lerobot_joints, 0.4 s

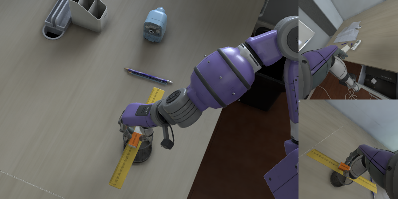R joints 57 131 -35 125 78 -45 79, 408 -484 135, 2 3 -100, 71 -71 0, 18, tips 15 29 124, 24 62 126, 6 63 125, -10 42 57. L joints 139 18 -62 110 72 -115 82, 480 -9 269, 0 0 -100, -100 0 0, 96, tips 15 12 123, 21 -106 124, 4 -106 125, -13 -107 122. Torso joints 243. Camera 616 14 1318, -21 -43 -88, -93 38 3
{"right_j1.pos": 56.7, "right_j2.pos": 131.4, "right_j3.pos": -34.8, "right_j4.pos": 125.4, "right_j5.pos": 78.0, "right_j6.pos": -44.6, "right_j7.pos": 79.5, "right_grip.pos": 19, "right_thumb_x.pos": 15.1, "right_thumb_y.pos": 29.0, "right_thumb_z.pos": 124.0, "right_index_x.pos": 23.5, "right_index_y.pos": 61.6, "right_index_z.pos": 125.8, "right_middle_x.pos": 6.1, "right_middle_y.pos": 62.9, "right_middle_z.pos": 125.1, "right_ring_x.pos": -10.2, "right_ring_y.pos": 42.1, "right_ring_z.pos": 57.3, "left_j1.pos": 139.0, "left_j2.pos": 18.0, "left_j3.pos": -62.4, "left_j4.pos": 110.3, "left_j5.pos": 72.2, "left_j6.pos": -115.2, "left_j7.pos": 82.5, "left_grip.pos": 100, "left_thumb_x.pos": 15.0, "left_thumb_y.pos": 12.0, "left_thumb_z.pos": 123.1, "left_index_x.pos": 21.1, "left_index_y.pos": -105.7, "left_index_z.pos": 124.2, "left_middle_x.pos": 4.0, "left_middle_y.pos": -106.2, "left_middle_z.pos": 125.3, "left_ring_x.pos": -12.5, "left_ring_y.pos": -106.9, "left_ring_z.pos": 121.6, "t1.pos": 243.0}

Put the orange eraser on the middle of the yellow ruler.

{"right_j1.pos": 59.1, "right_j2.pos": 131.7, "right_j3.pos": -39.3, "right_j4.pos": 125.7, "right_j5.pos": 76.3, "right_j6.pos": -42.2, "right_j7.pos": 79.0, "right_grip.pos": 4, "right_thumb_x.pos": 15.9, "right_thumb_y.pos": 35.7, "right_thumb_z.pos": 122.6, "right_index_x.pos": 22.7, "right_index_y.pos": 57.3, "right_index_z.pos": 124.5, "right_middle_x.pos": 6.0, "right_middle_y.pos": 60.5, "right_middle_z.pos": 124.2, "right_ring_x.pos": -10.1, "right_ring_y.pos": 41.3, "right_ring_z.pos": 57.8, "left_j1.pos": 139.0, "left_j2.pos": 18.0, "left_j3.pos": -62.4, "left_j4.pos": 110.3, "left_j5.pos": 72.2, "left_j6.pos": -115.2, "left_j7.pos": 82.5, "left_grip.pos": 100, "left_thumb_x.pos": 15.0, "left_thumb_y.pos": 12.0, "left_thumb_z.pos": 123.1, "left_index_x.pos": 21.1, "left_index_y.pos": -105.7, "left_index_z.pos": 124.2, "left_middle_x.pos": 4.0, "left_middle_y.pos": -106.2, "left_middle_z.pos": 125.3, "left_ring_x.pos": -12.5, "left_ring_y.pos": -106.9, "left_ring_z.pos": 121.6, "t1.pos": 243.0}
